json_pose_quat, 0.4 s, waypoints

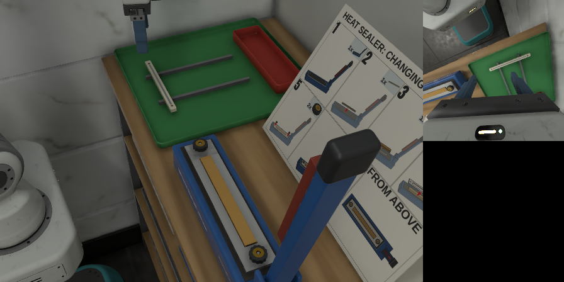R 410 106 199, 0 0 -100, 38 93 0, 78. Base. Camera 157 -687 717, 32 63 -70, 89 -46 -1
{"arm": {"position": [0.410, 0.106, 0.199], "rotation": [0.001, -0.193, -0.981, -0.001], "gripper": 0.078}, "base": [0.000, 0.000, 0.000]}

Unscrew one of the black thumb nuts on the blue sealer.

{"arm": {"position": [0.416, 0.047, 0.188], "rotation": [0.001, -0.545, -0.839, 0.002], "gripper": 0.037}}
